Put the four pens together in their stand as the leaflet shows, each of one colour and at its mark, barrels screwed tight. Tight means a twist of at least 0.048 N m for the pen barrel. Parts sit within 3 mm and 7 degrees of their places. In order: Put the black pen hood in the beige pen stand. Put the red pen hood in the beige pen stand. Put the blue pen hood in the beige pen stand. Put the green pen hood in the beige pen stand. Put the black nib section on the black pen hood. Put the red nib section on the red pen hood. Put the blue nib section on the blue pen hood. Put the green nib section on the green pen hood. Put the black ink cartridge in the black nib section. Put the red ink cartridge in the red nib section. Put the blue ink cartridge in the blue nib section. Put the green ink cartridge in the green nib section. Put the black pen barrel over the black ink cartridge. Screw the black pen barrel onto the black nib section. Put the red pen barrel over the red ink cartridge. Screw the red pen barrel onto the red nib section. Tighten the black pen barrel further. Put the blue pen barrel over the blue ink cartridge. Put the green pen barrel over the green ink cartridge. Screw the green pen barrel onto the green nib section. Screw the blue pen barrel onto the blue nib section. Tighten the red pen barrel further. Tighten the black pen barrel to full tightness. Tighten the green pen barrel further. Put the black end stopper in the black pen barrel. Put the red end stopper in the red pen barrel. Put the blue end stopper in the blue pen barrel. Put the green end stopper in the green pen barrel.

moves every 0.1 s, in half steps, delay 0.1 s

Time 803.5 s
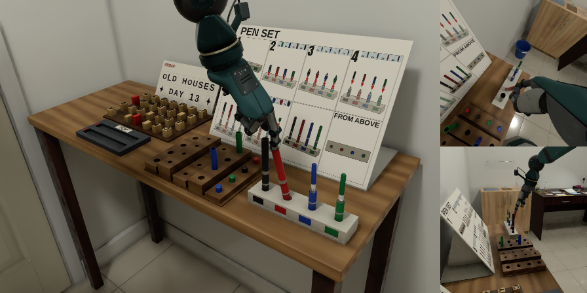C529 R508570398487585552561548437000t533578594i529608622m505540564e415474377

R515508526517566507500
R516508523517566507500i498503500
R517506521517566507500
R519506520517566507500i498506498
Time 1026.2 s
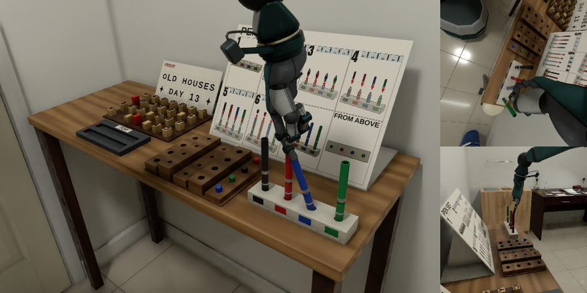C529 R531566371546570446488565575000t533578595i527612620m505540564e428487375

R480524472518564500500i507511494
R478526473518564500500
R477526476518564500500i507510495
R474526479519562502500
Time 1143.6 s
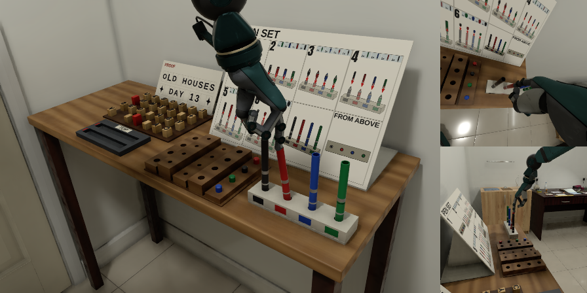C529 R507571383464592488591538519000t533578595i532616618m505540564e419478375

R490522507510540511500i495489505
R488522512512552512500i495489504
R489522514512554512500i495492503
R490522516513554514500i495492503
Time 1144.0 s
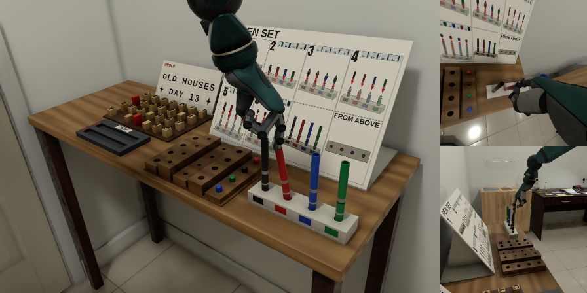C529 R506571387463593505593537497000t533578595i530611620m505540564e418477375

R491520518513556514500i495492503
R494520519513556514500
R494520521512554512500i495493503
R496518524512554512500i495494502
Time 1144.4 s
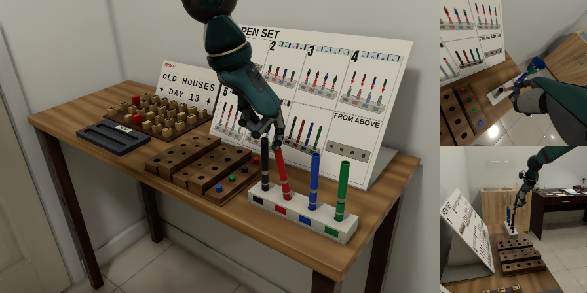C529 R506571392468590528585541466000t533578595i530607622m505540564e417476376

R499516525512556512500
R502516526513556514500i495497501
R504516527512556512500i495499501
R504514527512556512500
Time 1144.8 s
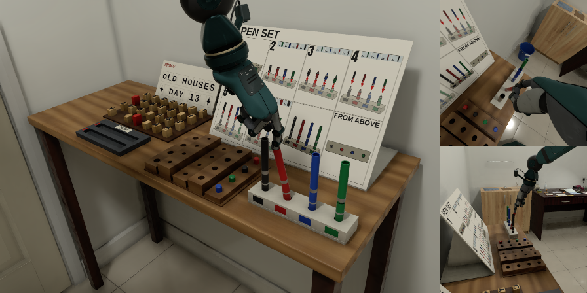C529 R508571397481586547567547442000t533578595i530605622m505540564e417475377

R505514529512556512500i494499501
R508514530514556511500i493501500
R510514529513556509500
R510514526513556509500
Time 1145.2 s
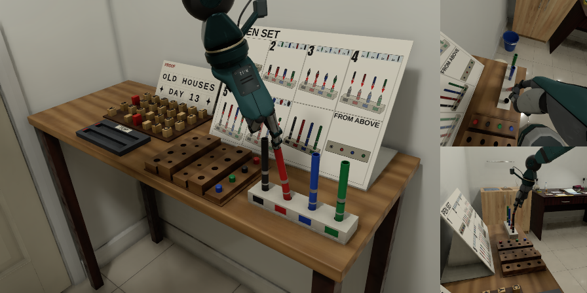C529 R512569400500580559541554427000t533578595i530604623m505540564e417476378

R511514523514556511500i493503499
R512514521514556511500i493504499
R513512523513556509500
R514512520513556509500i494506498
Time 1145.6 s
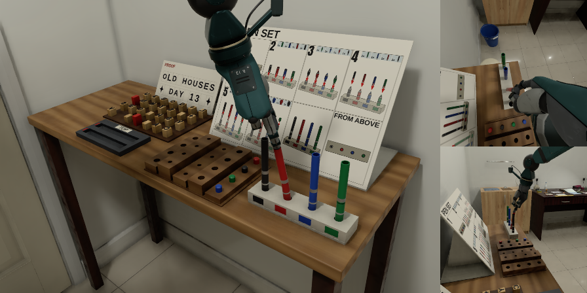C529 R516568402522575563510562422000t533578595i528602624m505540564e418477379

R513512518512558507500i494508498
R514512515512558507500i495509497
R515512513512556507500i495510497
R516512510513556505500i495512496
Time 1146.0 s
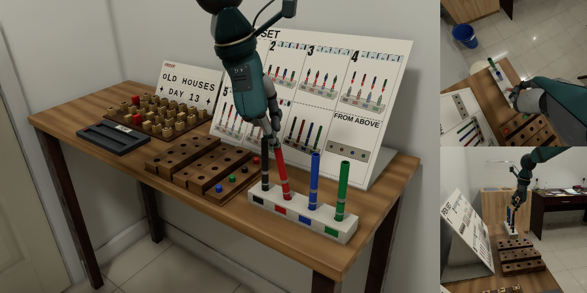C529 R521567401545570556476569432000t533578595i527601624m505540564e420479380

R515512508513558505500i496513496
R515512504513558505500i496515495
R516512501513556505500i497516494
R514512497512556503500i498517493
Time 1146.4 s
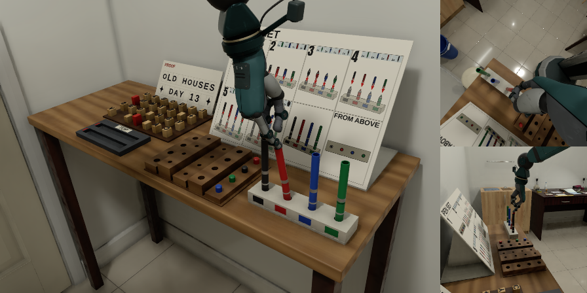C529 R525566399561567543455573449000t533578595i526601625m505540564e422481381

R512512497512554503500i499518493
R506514499508536503500i499519493
Ri500519492
Ri500520492
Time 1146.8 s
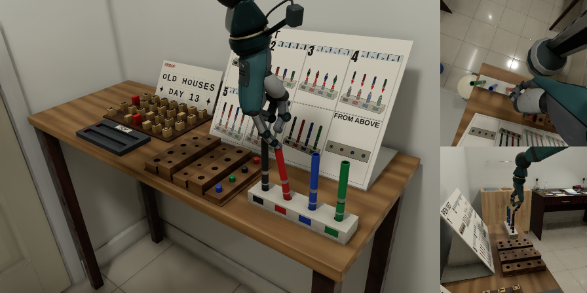C529 R528566397570566528442575469000t533578595i525603624m505540564e424483381

R499516507i501520491
Ri501521491
Ri502522489
R500516504i503523488
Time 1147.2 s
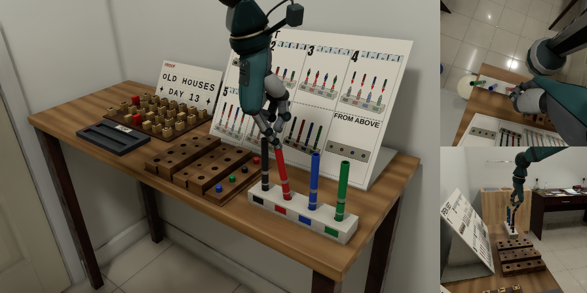C529 R528566397570566527442575469000t533578595i526604625m505540564e424483381

R507514505i504523487
R514512506i504523487
R518510505i503522487
R520510504i503520487
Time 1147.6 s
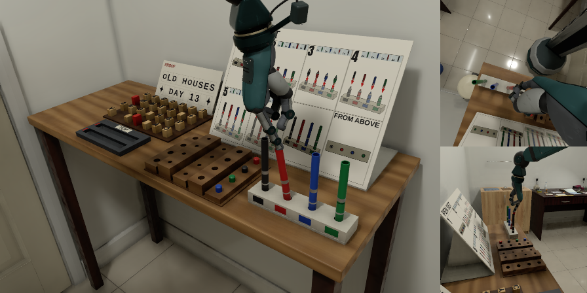C529 R530565398570566527441575469000t533578595i528611622m505540564e425484382

R521512503i503519487
R522512505i504517488
R515514504i504513490
R508514503501502497500i504511491
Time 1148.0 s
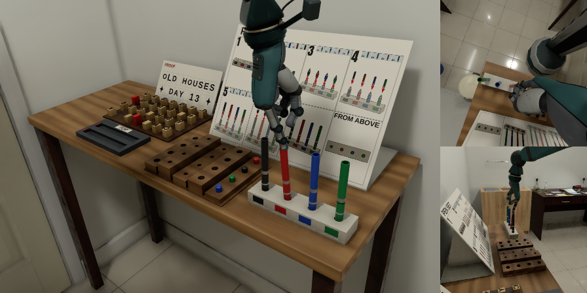C529 R534564398570567527441574470000t533578595i529618619m505540564e428488382

Ri503509492
Ri502507492
R502514504
R502512504i501502496
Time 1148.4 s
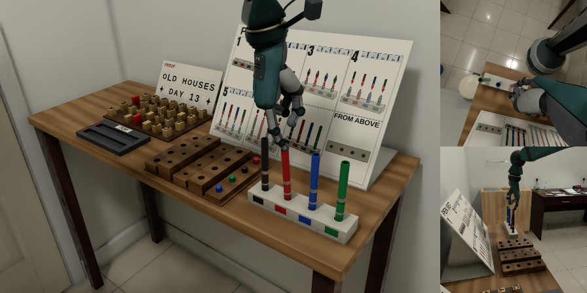C529 R534564398570567526440574470000t533578595i530618616m505540564e428488382

R502506504i501504497
R501502502i501503499
R501498502
R499494503499496498500i499501501
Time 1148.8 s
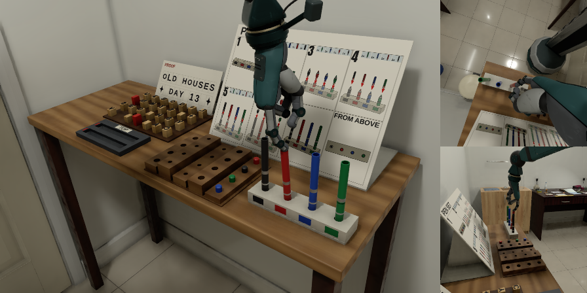C529 R534564398570566526440575470000t533578595i531618614m505540564e428488382

R495492509496478497500i499499502
R488492512492456497500
R478498515485430496500i499494504
R472504516480408496500i499492505
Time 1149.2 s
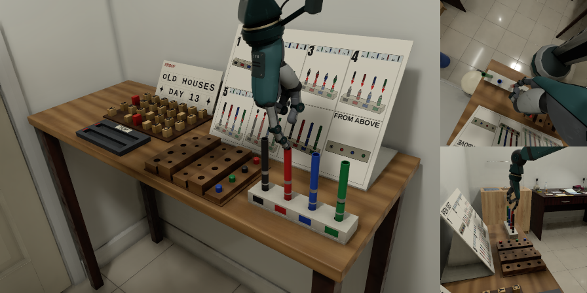C529 R532563400564567538450574455000t533578595i530618616m505540564e426486382

R468508511479398497500
R464508504479398497500i499496503
R465506497479398497500
R465504492479398497500
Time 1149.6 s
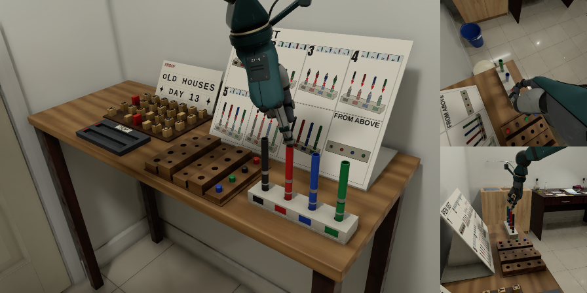C529 R524565403529574561497565424000t533578595i529610621m505540564e423482381

R469506486479398497500
R471506481479400497500
R476506474477400498500
R482502471477398498500
